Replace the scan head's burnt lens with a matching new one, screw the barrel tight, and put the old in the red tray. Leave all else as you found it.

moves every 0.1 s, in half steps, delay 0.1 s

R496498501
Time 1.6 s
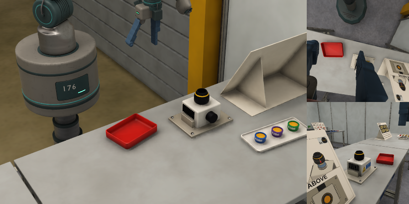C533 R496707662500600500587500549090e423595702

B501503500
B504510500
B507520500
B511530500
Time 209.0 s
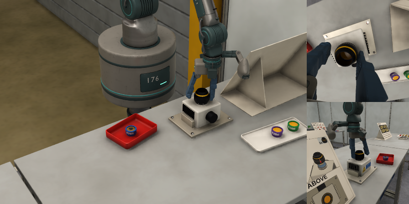C533 R548750634500600500600500502068e516609681

R498498511500466500500
R496498512500464500500
R496496512500466500496
R494498508500472500500
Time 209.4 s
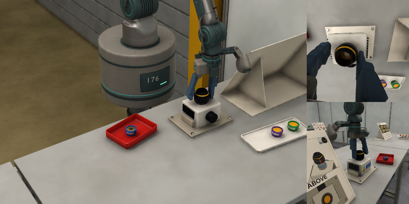C533 R547750636500600500596500529068e515609682

R493498504500480500492
R492498503
R494498502500498500500
R494498502
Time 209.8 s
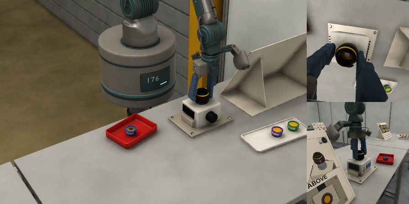C533 R547750637500600500592500540059e515608683

hold
hold
R494498500500502500460
R494498500500502500460
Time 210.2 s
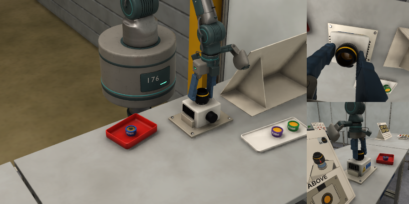C533 R547750637500600500591500540059e515608683

R496498499500500500460
R496498499500500500490
R496498499500502500490
R496498499500502500490
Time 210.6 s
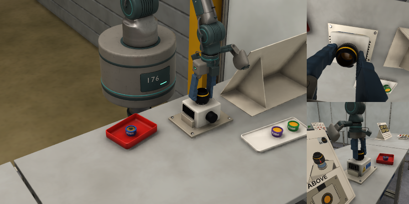C533 R546750637500600500591500540054e515608683

hold
hold
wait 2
R496498499500508500500
R497498497500516500500
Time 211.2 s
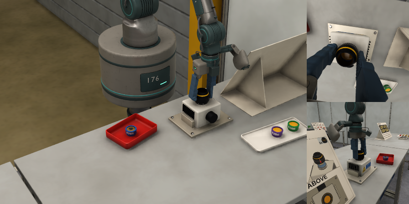C533 R546750637500600500592500540054e515608683

R496498495500526500500
R497500492500534500500
R497500491500538500500
R495500491500538500500
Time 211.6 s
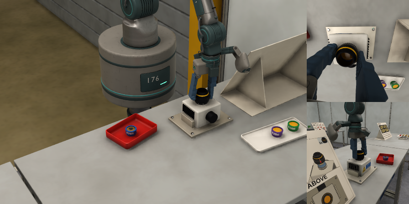C533 R547750635500600500597500523054e515608682

R495500491500536500500
R495500491500536500500
R493500492500538500500
R492500490500538500500
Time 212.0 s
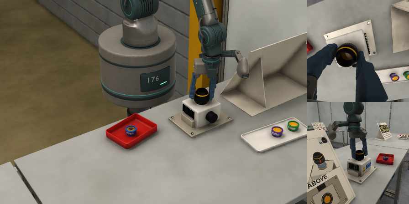C533 R547750634500600500600500496054e515609681

R492500490500536500500
R490500491500536500500
R490500491500536500500
R489500491500536500500
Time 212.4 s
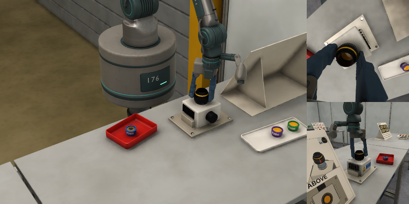C533 R547750632500600500595500469054e515610680

R489500491500536500500
R489500491498536501500
R487500492498536501500
R487500492498536501500
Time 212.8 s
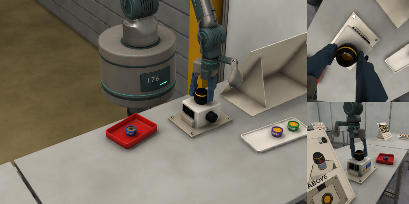C533 R546750630500600500581500441054e514610679

R487500492500536500500
R485500493500536500500
R485500493498536501500
R484500495499534503500
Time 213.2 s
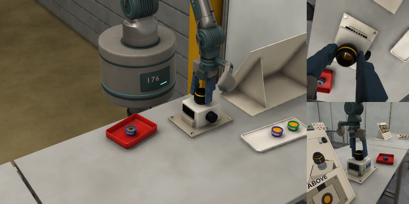C533 R545750629501600501564500423054e514610678

R484500495499534503500
R482500496498536501500
R482500496498536501500
R482500498501534502500
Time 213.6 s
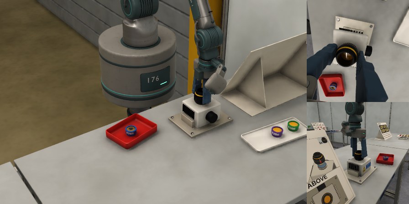C533 R543750627501600500541500409054e513610678

R482500498501534502500
R480500498501536502500
R480500498501536502500
R481500500501534502500
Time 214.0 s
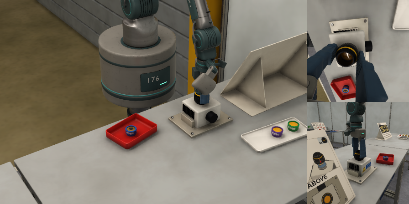C533 R542750627501600500515500401054e512610678

R481500500501534502500
R479500501501534502500
R480500503501534502500
R480500503501534502500
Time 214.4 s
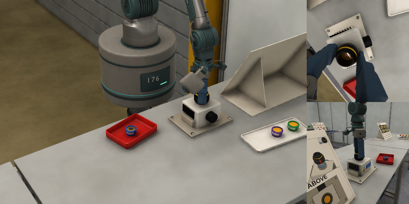C533 R540750627501600500487500401054e511610678

R480500503501534502500
R480502505501534502500
R480502505501536502500
R481502507501536502500
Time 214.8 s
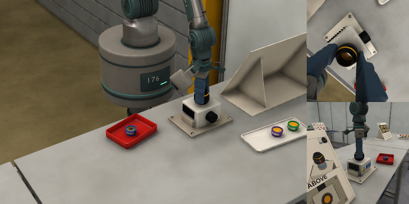C533 R538750627501600500458500409054e510609678

R481502507501534502500
R481502507501534502500
R482502508501534502500
R482502508501534502500
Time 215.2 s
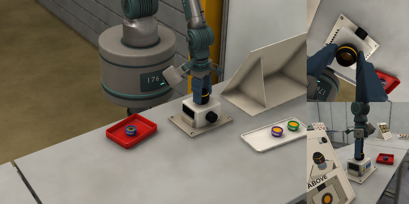C533 R536750628501600499438500422054e509609679

R484502508501528502500
R486502507501520502500
hold
hold
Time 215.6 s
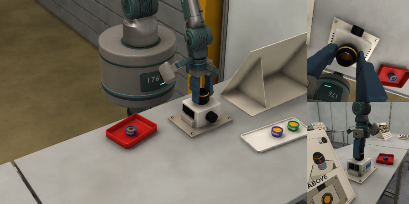C533 R535750629501600499422500438054e509608679

R489502504503500501500
hold
hold
R489500504
R488498502501500502514
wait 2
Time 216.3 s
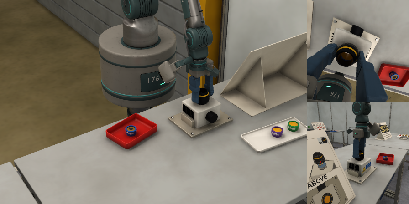C533 R534750629500600500421500438057e509608679

hold
R501498502500498500500
R500498500500492500500
R499498496500484500500
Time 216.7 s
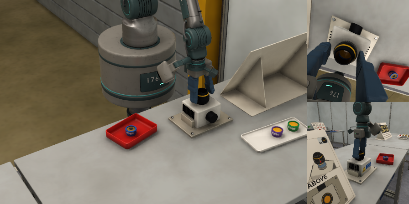C533 R533750629500600500422500438068e508608679

R502498493500474500500
R504498494500468500500
R507498496500466500500
R507498496500464500500
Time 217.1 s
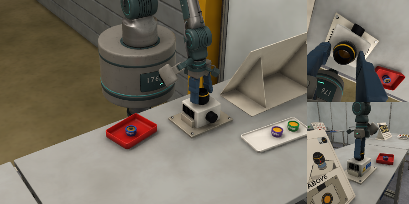C533 R534750628500600500434500425068e509609678

R507498496500464500500
R508498497500464500500
R508498497500464500500
R508496497499466498500
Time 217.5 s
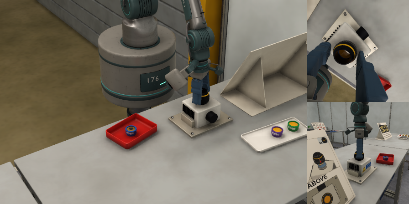C533 R536750627499600500458500409068e510610677

R509496497499466498500
R510498499500464500500
R510498499500464500500
R509498501500466500500
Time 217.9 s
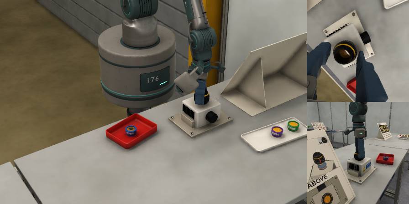C533 R538750626500600500484500401068e511610677

R507498502500466500500
R509498501499464498500
R510498503499464498500
R510498505500466500500
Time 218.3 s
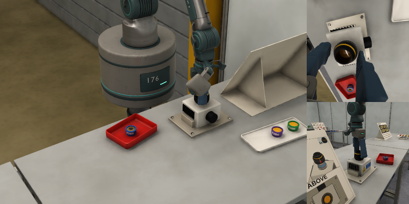C533 R540750625500600500511500401068e512611677

R510498505500466500500
R508498506500464500500
R508498506500464500500
R508498506499466498500
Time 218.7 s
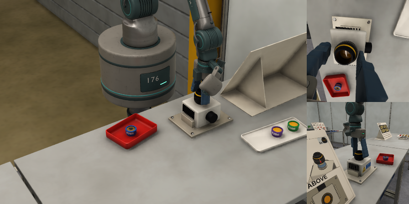C533 R542750626500600500538500407068e513611677

R506498506499466498500
R506496506500466500500
R507496508500464500500
R507498508500464500500
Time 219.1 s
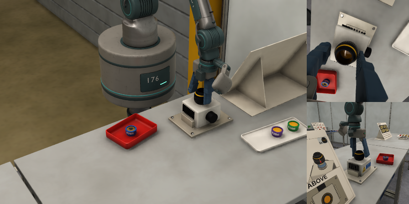C533 R544750627500600500561500421068e514611678

R506498511500466500500
R506498511500466500500
R505498509499464498500
R503498509499464498500
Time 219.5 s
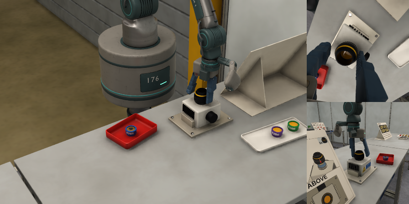C533 R546750629500600500580500440068e515611679

R503496509500466500500
R504496511500466500500
R504498511500464500500
R502498512500464500500
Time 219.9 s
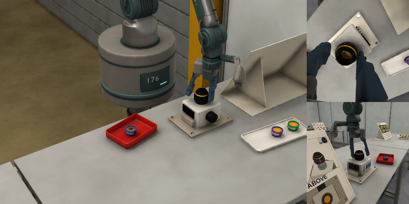C533 R547750631500600500593500464068e515610680

R499498511500466500500
R499498511500466500500
R499498511502464499500
R498498513502464499500
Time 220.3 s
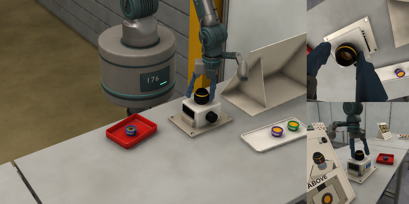C533 R547750633500600500600500491068e516609681

R498498513500466500500
R498498511500466500500
R496498512500464500500
R495498510500466500496
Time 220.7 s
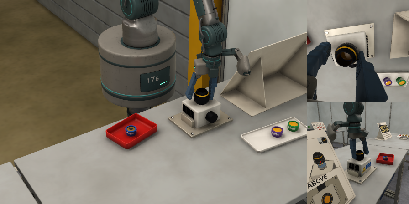C533 R547750635500600500598500518068e516609682

R494496508500472500500
R493498504500480500491
R492498503
R492498501
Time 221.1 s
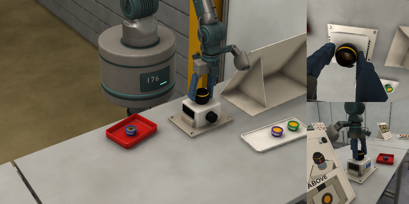C533 R547750636500600500592500539059e515608683

hold
hold
R492498501500500500460
R492498501500500500460
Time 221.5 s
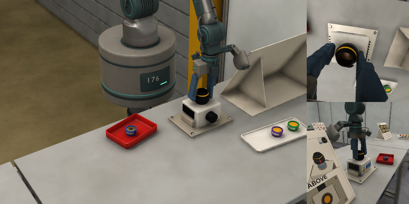C533 R547750637500600500592500540059e515608683

R494498500500502500490
R494498500500502500490
R494498500500502500490
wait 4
R493498498502508499500
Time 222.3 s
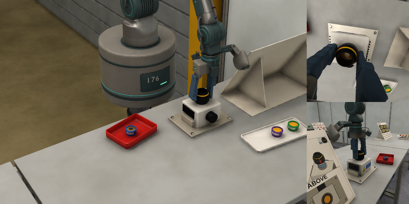C533 R546750637500600500592500540054e515608683

R495498498502518499500
R494498496500526500500
R496500493500534500500
R495500491500538500500
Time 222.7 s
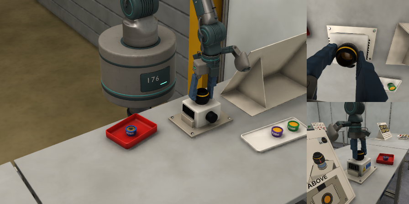C533 R547750636500600500595500530054e515608683

R493500492500538500500
R493500492500538500500
R492500490500538500500
R490500491500536500500
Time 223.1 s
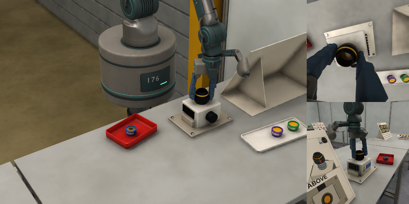C533 R547750634500600500600500503054e515609681

R490500491500536500500
R490500491500538500500
R489500491500538500500
R489500491500536500500
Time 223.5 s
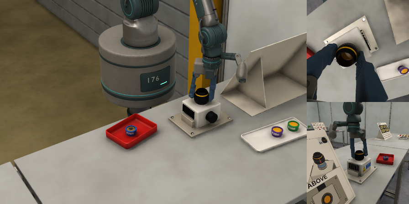C533 R547750632500600500597500475054e515610680

R487500492500536500500
R487500492500536500500
R487500492500536500500
R485500493500536500500
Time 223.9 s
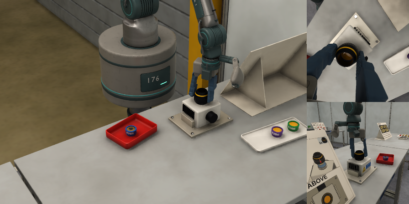C533 R546750630500600500587500450054e515610680

R485500493500536500500
R483500493500536500500
R483500493498536501500
R483500493498534501500
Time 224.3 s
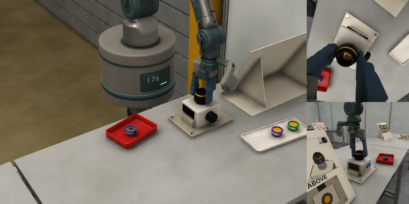C533 R545750629500600500567500426054e514610679

R481500494498534501500
R481500494498534501500
R482500496498534501500
R482500496498536501500
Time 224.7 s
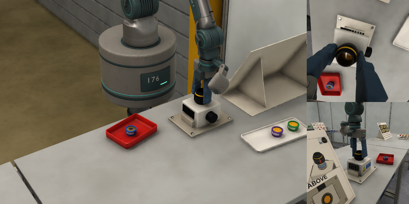C533 R544750628500600500547500412054e513610678

R480500496500536500500
R480500498500534500500
R480500498499534503500
R478502499499534503500
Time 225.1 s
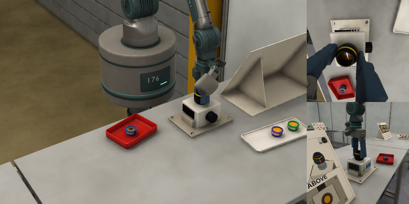C533 R542750627501600500521500402054e512610678

R479502501499534503500
R479502501501534502500
R477502501501534502500
R478502503501534502500
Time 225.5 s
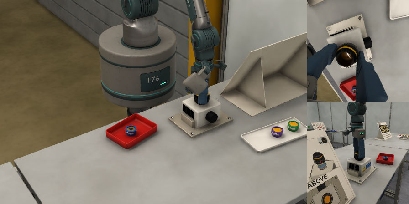C533 R540750627501600500494500400054e511610678

R478502503501534502500
R478502503501534502500
R479502505501534502500
R479502505501534502500
